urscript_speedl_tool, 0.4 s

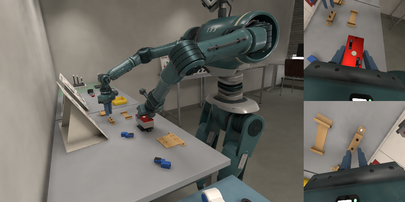R -290 364 1033, 0 100 -1, -39 -1 -92, 20. L -65 346 903, -34 62 71, 90 1 43, 55. Base. Camera 421, -2 28 96, 100 7 0

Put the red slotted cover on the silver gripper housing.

speedl(in_tool([0.000, 0.000, 0.000, 0.00, 0.00, 0.00]), a=5) # right
rq_move(209) # right
speedl(in_tool([0.002, 0.000, -0.001, -0.01, 0.00, 0.00]), a=5) # left
rq_move(102) # left
set_base([0.000, 0.000, 0.000])
